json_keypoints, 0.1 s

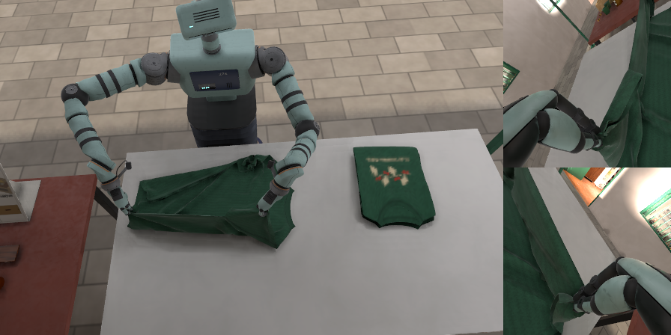R 577 -340 129, 2 0 -100, 94 35 2, 0, tips 12 34 106, 19 41 105, 5 43 106. L 642 162 190, 3 -2 -100, -70 72 -3, 0, tips 12 -31 106, 18 -41 105, 6 -43 107. Base. Camera 1093 134 1284, -50 -1 -87, 5 100 -4
{"right": {"points": [574.6, -340.9, 249.0, 567.7, -343.8, 128.8, 586.4, -336.9, 129.3], "thumb": [12.1, 34.3, 105.7], "index": [18.6, 40.8, 105.1], "middle": [5.4, 43.1, 105.7]}, "left": {"points": [638.5, 163.9, 309.6, 635.1, 168.8, 189.3, 649.0, 154.5, 190.0], "thumb": [12.0, -30.7, 105.7], "index": [18.4, -40.6, 105.0], "middle": [6.3, -43.3, 107.1]}, "base": [0.0, 0.0, 0.000]}

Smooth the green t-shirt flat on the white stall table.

{"right": {"points": [563.4, -339.3, 243.8, 554.1, -343.2, 123.8, 573.4, -336.3, 123.8], "thumb": [15.4, 60.9, 93.9], "index": [15.3, 25.3, 97.5], "middle": [4.4, 34.2, 100.7]}, "left": {"points": [619.8, 159.6, 302.0, 613.4, 167.0, 182.0, 626.8, 152.1, 182.1], "thumb": [15.5, -57.4, 93.8], "index": [15.5, -25.5, 97.9], "middle": [4.3, -32.6, 101.3]}}
